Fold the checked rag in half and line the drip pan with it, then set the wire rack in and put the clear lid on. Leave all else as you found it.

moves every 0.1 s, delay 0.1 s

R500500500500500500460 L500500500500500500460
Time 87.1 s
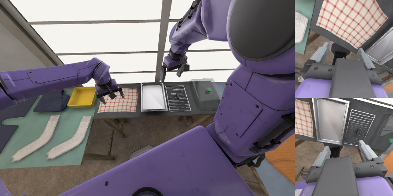C557 R530602346501600500591499542094e530506274 L450623325500600501591500541094e400543263

R496501504500501500460 L500500500500501500460
R491503509500502500466e505501511 L499501500500502500460
R484506516500504500500 L499502500500504500500
R479507520500505500500 L498504500500505500460
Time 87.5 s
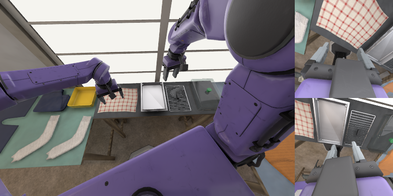C557 R528603348501600500592499540050e531506276 L450623325500600501592500540062e400543264

R475508524500505500500 L498505500500505500488
R471509525500506500500e496508527 L498505499500506500500
R468510526500507500500 L498505499500506500500
R466512526501507500500 L498506499500507500500
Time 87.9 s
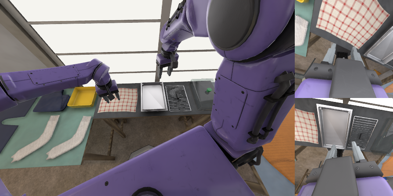C557 R520605356501600500594499534050e529509284 L450625325500600501594500534050e400544263

R464513526501508500500e492515528 L498507499500507500500
R461514525501508501500 L498508499500508500500
R458515523500508501500e491518528 L498508499500508500500
R456516520500508501500e491518527 L498508499500509500500
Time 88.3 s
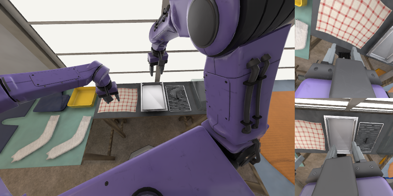C557 R509609363501600500596499527050e526514292 L449627325500600501596500526050e399545264

R454517516500509500500e490519525 L498509500500509500500
R452519511501509500500e490519523 L498509500500509500500
R448520507501508500500e488520520 L498510500500509500500
R444521503501506501500e487522519 L498511499500509500500
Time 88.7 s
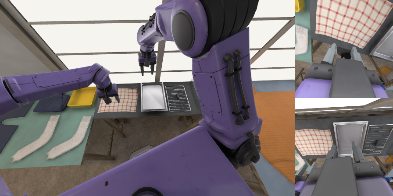C557 R496614367502600500598498519050e523518298 L448629325500600501598500518050e399546264

R439522501501505501500e486526520 L499511499500509500500
R435523499500505501500e483530521 L499512499500509500500
R433524499500505501500e483535523 L499511500500508500500
R433525499500505501500e482539523 L499512500500507500500
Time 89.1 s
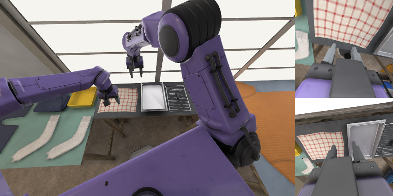C557 R475622368501600500599499512050e517528306 L448633325500600501600500508050e399548265

R437526499501504501500e482543521 L500512500
R442526499501504501500e481545518 L500513500
R451526499501504501500 L500513500
R460526499501504501500e484541512 L500513500
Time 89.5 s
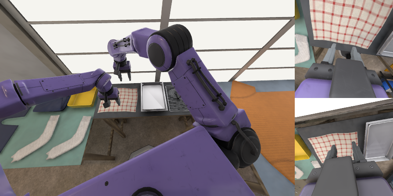C557 R457629367501600500600499508050e512541312 L448637325500600501600500504050e399550265

R470525499500503500500 L500512500
R478525499500502500500 L500512500
R485524499 L500512500
R489523499e497522506 L500512500
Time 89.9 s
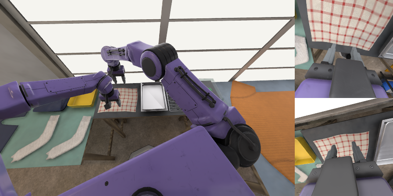C557 R450636367501600500600499505050e508550314 L448640325500600501600500504050e399551266

R492522499 L501512500
R494521499 L501511500
R496519499 L501511500
R498518499 L500509500
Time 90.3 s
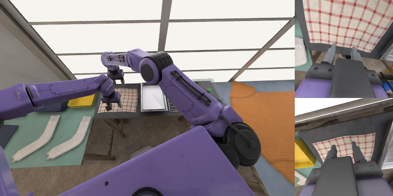C557 R447644366501600500600499505050e507559316 L448645325500600501600500504050e399554268

R499513499 L500507500
hold
hold
hold
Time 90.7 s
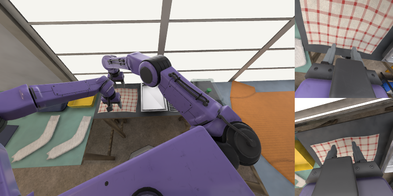C557 R447647366501600500600499505050e506561316 L448647325500600501600500504050e399555268

R500501500
hold
hold
L500501499
R500504500 L500504499
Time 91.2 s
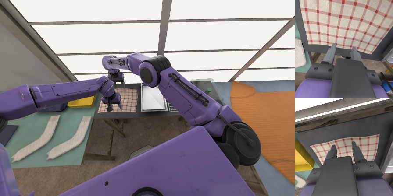C557 R447648366501600500600499505050e506561316 L448647325500600501600500504050e399555268

R499508499 L500508499
R499512499 L499513500
R499515500501501501500 L499516500
R499515500 L499516500
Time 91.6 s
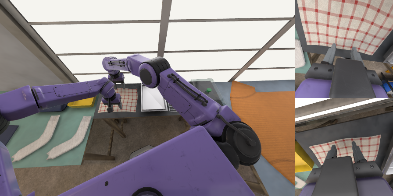C557 R447650366501600500600499505050e506563316 L448650325500600501600500504050e399557269

R499514500 L500514500
R500510500500500500500 L500510500
hold
hold
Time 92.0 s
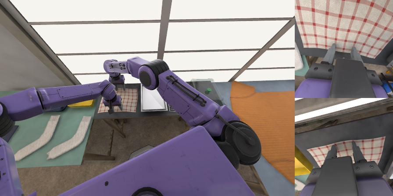C557 R446654366501600500600499504050e505565316 L448654325500600501600500504050e400559269

hold
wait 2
R500501500 L500501499
R500502500 L500502499
R500504500 L500503500
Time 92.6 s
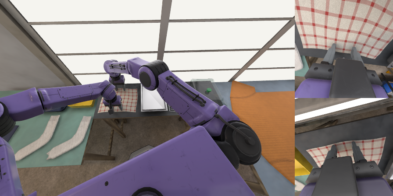C557 R446655366501600500600499504050e505566316 L448654325500600501600500504050e400559269

R500504500 L500504500
R500504500 L500504500
R500505500 L500504500
L500505500
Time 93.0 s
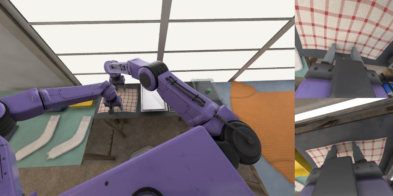C557 R446655367501600500600499504050e505567317 L447655325500600501600500504050e400559270

R500504500
L500504500
hold
L500503500
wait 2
R500504500499500500497 L500503500500500500497
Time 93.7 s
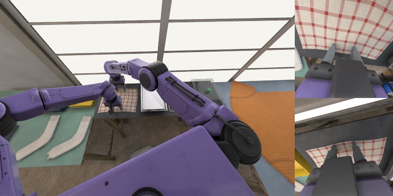C557 R446655367501600501600499504050e505567317 L447655325500600501600500504050e400559270

hold
R500504500500500500497 L500503500500500500497
hold
R500504500500500500497 L499504500500500500497
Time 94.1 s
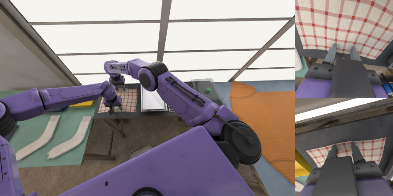C557 R446655367501600501600499504046e505567317 L447655325500600501600500504046e399559270

hold
R500504500499500500497 L499503500500500500497
hold
R500504500499500500497 L499504500499500500497
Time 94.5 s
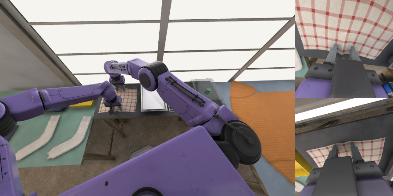C557 R446655367501600501600499504042e505567317 L447655325500600502600500504042e399559270

hold
R500504500500500500497 L500503500499500500497
hold
R499504500500500500497 L500504500500500500497
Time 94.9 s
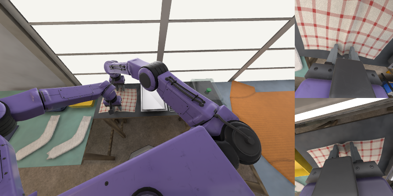C557 R446655367501600501600499504038e505567317 L447655325500600501600500504038e399559270

hold
R499504500499500500497 L499503500500500500497
hold
R500504500499500500497 L499504500500500500497
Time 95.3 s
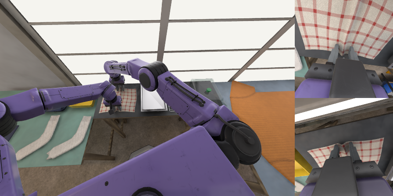C557 R446655367501600501600499504034e505567317 L447655325500600501600500504034e399559270

hold
R500504500500500500497 L499503500500500500497
hold
R500504500500500500497 L499504500500500500497
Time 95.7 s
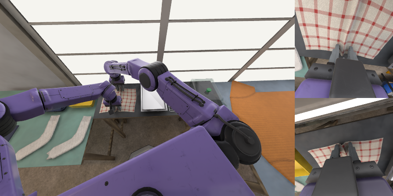C557 R446655367501600501600499504030e505567317 L447655325500600501600500504030e399559270

hold
R500504500499500500497 L500503500500500500497
hold
R500504500499500500497 L500504500499500500497
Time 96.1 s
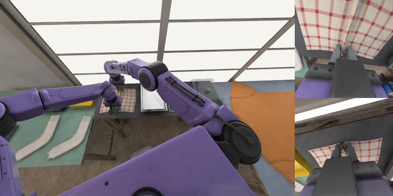C557 R446655367501600501600499504026e505567317 L447655325500600502600500504026e399559270

hold
R500505500500500500497 L499503500499500500497
hold
R500504500500500500497 L499504500500500500497
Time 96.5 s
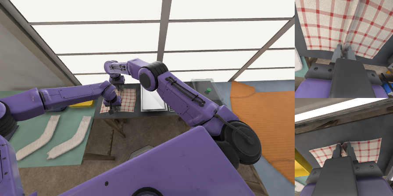C557 R446655367500600501600499504022e505567317 L447655325500600501600500504022e399559270

hold
R500504500499500500497 L499504500500500500497
hold
R500504500499500500497 L499503500500500500497
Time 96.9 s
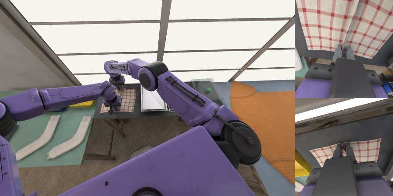C557 R446655367500600501600499504018e505567317 L447655325500600501600500504018e399559270

hold
R499504500500500500497 L500504500500500500497
hold
R500504500500500500497 L500503500499500500497
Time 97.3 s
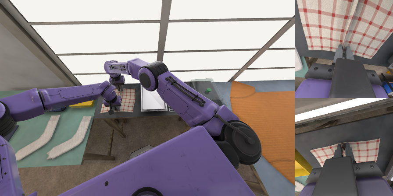C557 R446655367500600501600499504014e505567317 L447655325500600502600500504014e399559270

hold
R500504500499500500497 L499504500500500500497
L499504500500500500500
R500504500499500500497 L499504500500500500497
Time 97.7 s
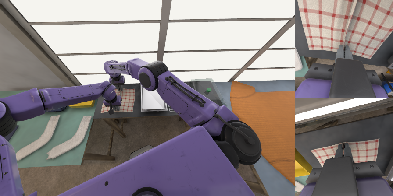C557 R446655367500600501600500504009e505567317 L447655325500600501600500504008e399559270

hold
L500503500
R500505500
hold
R500504500 L500504500
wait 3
L500503500
hold
hold
R500505500 L500504500
hold
R500504500
hold
L500503500
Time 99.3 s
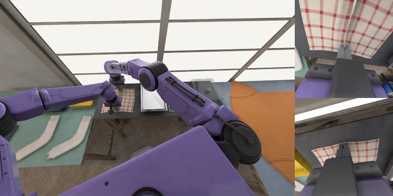C557 R446655367500600501600500504004e505567317 L447655325500600501600500504003e400559270

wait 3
R500501500500500500497 L500500500500500500497
R500498500 L500496500
R501494500 L500492500
R501489500 L500488500500500500505
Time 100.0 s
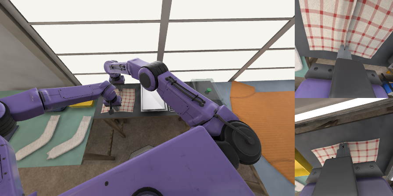C557 R446655366500600501600500504003e505566316 L448654325500600501600500504003e400559269

R501485500 L500486500
R500484499499500500505 L500484500
R500483500 L500484500
R500483500 L501483500
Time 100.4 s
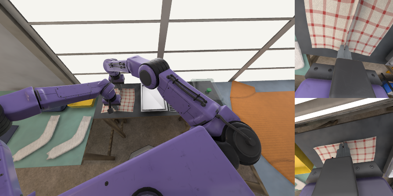C557 R446652366500600501600500504003e506563316 L447651325500600501600500504003e399557269

R501482500 L501482500
R501481500 L501481500
R501480500 L501480500
R500480500 L501479500
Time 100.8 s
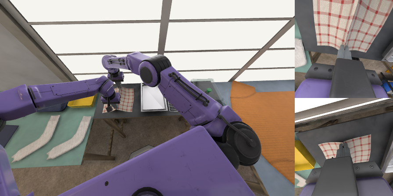C557 R447646366500600500600500504003e506559316 L448645325500600501600500504003e399553267

R500479500 L501479501
R500479500 L501479501
R501478500 L501479500
R501479500 L502479500
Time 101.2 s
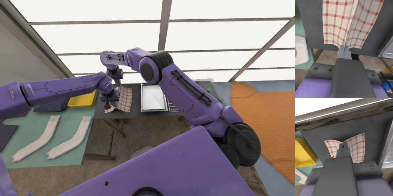C557 R446639366500600500600500504003e507555315 L448638325500600501600500504003e399550266

R501478501 L502479500
R501478501 L502478501
R502477501500500499500 L503477501
R504477501500500498500 L504477501499500499500
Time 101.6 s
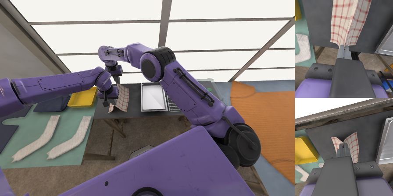C557 R447632367500600500600500504003e508552315 L449632325500600501600500504003e399547264

R507476502 L507476501
R510476502500500498500 L510476501499500498500
R513477502500500498500 L514476502500500498500
R516477502500500497500 L517477503500500497500
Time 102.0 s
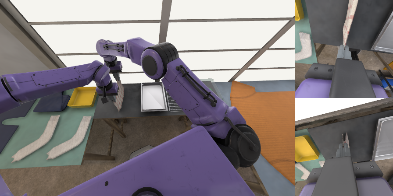C557 R449625367502600500600498504003e510547314 L451625325501600501600499504003e400544264

R518480503 L518480503
R519482503500500497500 L519483502500500497500
R520487503499500497500 L519487502500500497500
R520490502499500497500 L520490502500500497500
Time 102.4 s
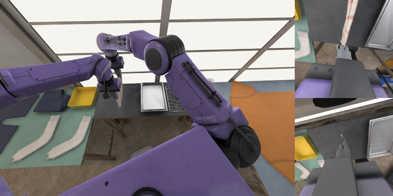C557 R454619368505600500600495504003e512542313 L456618326504600501600496504003e402543265

R520493503500500497500 L520493503500500497500
R521495503500500497500 L520495502500500497500
R521496503500500497500 L521496502500500497500
R522496502500500497500 L521496502501500497500
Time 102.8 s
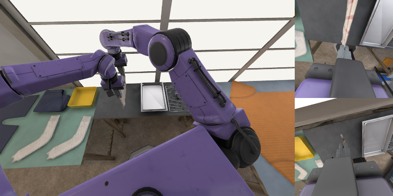C557 R460617369508600500600492504003e515539313 L462616327507600501600493504003e405543267

R522496502500500497500 L522497502500500497500
R522496502500500497500 L522497502500500497500
R521498501500500497500 L522498502500500497500
R521498501500500497500 L521498502500500497500
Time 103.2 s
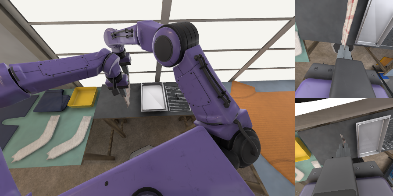C557 R467616370511599500599489504003e518535313 L468615328510600501599490504003e407544269

R520499501 L520499501
R519499501500500498500 L519499501500500498500
R518499501500500498500 L518499501501500498500
R516499501500500498500 L516499501501500498500
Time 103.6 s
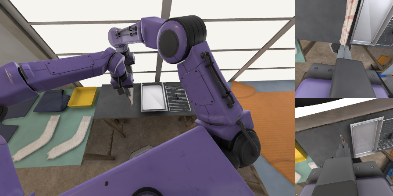C557 R473616370513599500599487504003e520532313 L474615328512599501599488504003e410544271

R512499500500500498500 L511499500
hold
hold
L501500500
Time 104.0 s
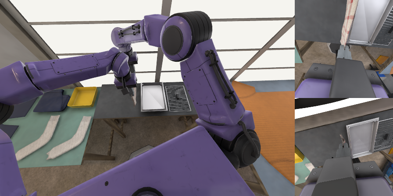C557 R476616370515599500599485504003e521531312 L478615329513599502599487504003e411545271

R500500500
hold
hold
hold
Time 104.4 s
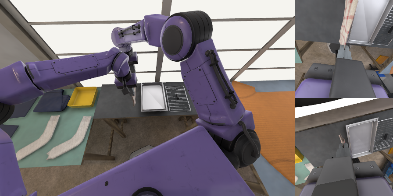C557 R476616370515599500599485504003e521531312 L478615329513599502599487504003e411545272

hold
hold
hold
hold
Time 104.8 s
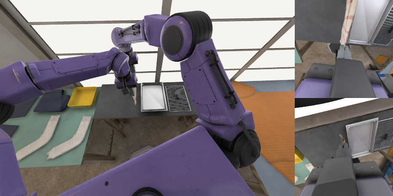C557 R476616370515599500599485504003e521531312 L478615329513599502599487504003e412545272

hold
hold
hold
hold
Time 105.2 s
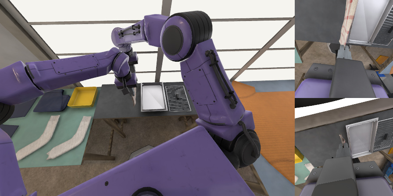C557 R476616370515599500599485504003e521531312 L478615329513599502599487504003e411545272

hold
hold
hold
hold
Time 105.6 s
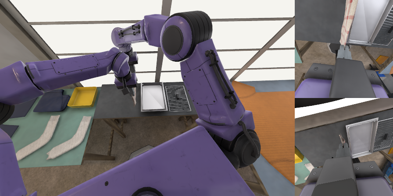C557 R476616370515599500599485504003e521531312 L478615329513599502599487504003e411545272

hold
hold
hold
R503499500 L504499500500500499500
R507499501500500499500 L508499500
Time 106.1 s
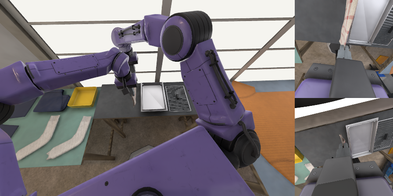C557 R476616370515599500599485504003e521531312 L478615329513599502599486504003e412545272

R511498501 L512498500500500498500
R513498501501500498500e508496500 L514498501500500498500
R515497501501500498500 L515497501500500498500
R516498501 L516497500500500498500
